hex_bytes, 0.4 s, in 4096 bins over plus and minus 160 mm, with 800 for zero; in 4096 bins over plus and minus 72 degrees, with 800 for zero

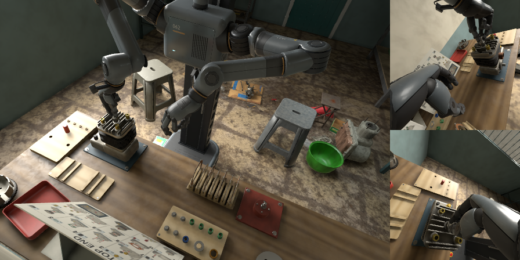R -253 614 650, 18 96 -19, -68 27 68, 2, tips 17 35 124, 24 53 124, 6 55 124, -14 43 56. L -11 589 570, 0 100 0, 87 0 50, 47, tips 17 -15 124, 26 -78 125, 6 -78 125, -13 -40 66. Base. Camera 832, 7 72 69, 100 -9 0

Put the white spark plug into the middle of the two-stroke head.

80982D8047FB79067CF2C7E56E186980C88282B80089183B800800800800800800800800800818800800800800800800800800800800800800800800800
